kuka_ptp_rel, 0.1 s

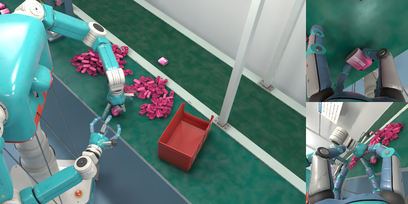R joints 3 25 -24 112 102 -43 117, 379 -62 165, 30 95 0, -16 5 -99, 65, tips 0 -39 123, 39 0 123, 0 39 123, -39 0 123. L joints 46 30 -60 101 -126 94 24, 394 122 25, 0 0 -100, 70 -71 0, 35, tips 0 24 123, 84 0 117, 0 -25 123, -85 0 118. Torso joints 450. Camera 539 -938 1376, 1 64 -77, 100 2 3

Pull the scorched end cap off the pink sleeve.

R: GRIP(66.2)
L: PTP_REL {A1 0.76, A2 0.72, A3 1.18, A4 2.22, A5 0.95, A6 1.44, A7 1.50}
L: GRIP(20.3)
L: SET_thumb({thumb_x 0.0, thumb_y 1.0, thumb_z 0.1})
L: SET_index({index_x -0.9, index_y 0.0, index_z 0.5})
L: SET_middle({middle_x 0.0, middle_y -1.0, middle_z 0.0})
